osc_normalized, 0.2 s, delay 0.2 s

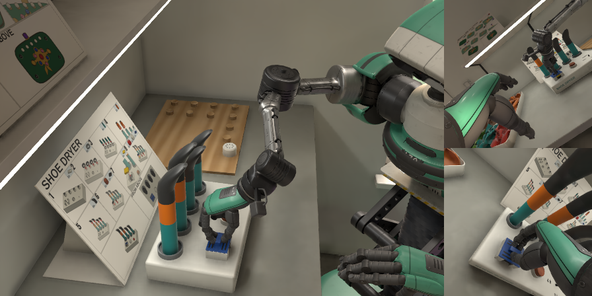R 659 -74 97, 2 -2 -100, 74 -67 3, 6, tips 16 36 124, 24 58 125, 7 58 125, -10 43 56, -22 42 51. L 551 246 202, 42 -46 -79, -52 59 -62, 96, tips 15 12 123, 21 -106 124, 4 -106 125, -13 -107 122, -28 -104 102. Base. Camera 1035 565 806, -43 -72 -54, -86 51 1

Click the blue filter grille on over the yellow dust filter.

[-0.005, 0.002, 0.026, 0.000, 0.000, 0.000, 1.00, 0.000, 0.000, 0.000, 0.000, 0.000, 0.000, 0.000, 0.000, 0.000, 0.000, 0.000, 0.000, 0.000, 0.000, 0.000, 0.000, 0.000, 0.000, 0.000, 0.000, 0.000, -1.00, 0.000, 0.000, 0.000, 0.000, 0.000, 0.000, 0.000, 0.000, 0.000, 0.000, 0.000, 0.000, 0.000, 0.000, 0.000, 0.000, 0.000, 0.000]
